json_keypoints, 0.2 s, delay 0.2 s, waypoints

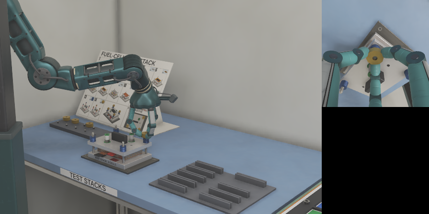R 161 -451 88, 1 0 -100, -85 52 0, 21, tips 0 -21 151, 17 10 150, -15 8 150. Base. Camera -1459 -525 641, 96 1 -27, 2 -100 0
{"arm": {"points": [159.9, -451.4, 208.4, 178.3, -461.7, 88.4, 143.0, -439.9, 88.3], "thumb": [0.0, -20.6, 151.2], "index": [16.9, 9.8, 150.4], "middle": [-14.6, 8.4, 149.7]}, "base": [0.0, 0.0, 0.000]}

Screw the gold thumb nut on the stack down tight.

{"arm": {"points": [160.7, -451.9, 209.6, 167.6, -463.8, 89.7, 154.7, -440.3, 89.6], "thumb": [0.0, 7.2, 134.2], "index": [-14.9, -9.1, 125.6], "middle": [15.4, -8.6, 126.8]}, "base": [0.1, 0.0, 0.000]}
